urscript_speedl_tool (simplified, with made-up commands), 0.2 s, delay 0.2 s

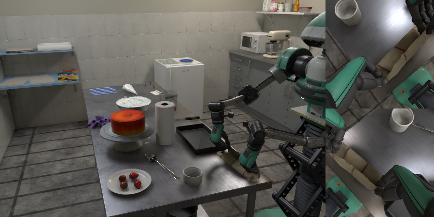R 325 687 1312, 62 77 16, -62 60 -50, 0, tips 14 40 125, 22 51 126, 4 48 126, -13 46 122, -28 49 109. L 408 699 1139, 56 77 30, 80 -60 5, 0, tips 15 -41 126, 22 -52 126, 3 -48 126, -13 -47 122, -28 -49 109. Base. Camera 1594, 0 34 94, 100 1 0

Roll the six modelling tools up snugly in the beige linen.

right: speedl(in_tool([-0.002, 0.018, -0.005, 0.14, 0.02, 0.02]), a=5)
right: rq_move(255)
right: set_thumb([0.000, 0.000, 0.000])
right: set_index([0.000, 0.000, 0.000])
right: set_middle([0.000, 0.000, 0.000])
right: set_ring([0.000, 0.000, 0.000])
right: set_little([0.000, 0.000, 0.000])
left: speedl(in_tool([-0.007, -0.015, -0.004, -0.14, 0.00, -0.04]), a=5)
left: rq_move(255)
left: set_thumb([0.000, 0.000, 0.000])
left: set_index([0.000, 0.000, 0.000])
left: set_middle([0.000, 0.000, 0.000])
left: set_ring([0.000, 0.000, 0.000])
left: set_little([0.000, 0.000, 0.000])
set_base([0.000, 0.000, 0.00])
